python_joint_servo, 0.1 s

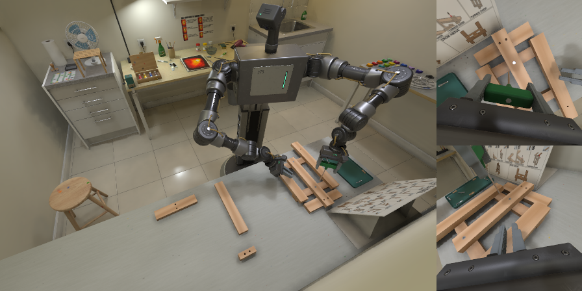R joints 71 22 -110 100 -7 -18 -105, 510 60 89, 28 77 -57, 94 -34 0, 12. L joints 104 33 -123 109 -53 -5 -41, 536 224 153, 19 -10 -98, -42 -91 1, 75. Torso joints 788. Base. Camera 1091 -365 975, -69 5 -73, 9 100 -2
right.servo_j([1.243, 0.384, -1.924, 1.752, -0.126, -0.309, -1.830])
right.gripper.move(0.012)
left.servo_j([1.824, 0.570, -2.154, 1.909, -0.932, -0.095, -0.713])
left.gripper.move(0.075)
torso.move(0.788)
base.move(0.000, 0.000, 0.000)

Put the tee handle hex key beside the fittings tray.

right.servo_j([1.242, 0.386, -1.924, 1.752, -0.124, -0.307, -1.832])
right.gripper.move(0.013)
left.servo_j([1.776, 0.844, -2.169, 2.196, -0.783, -0.409, -0.841])
left.gripper.move(0.065)
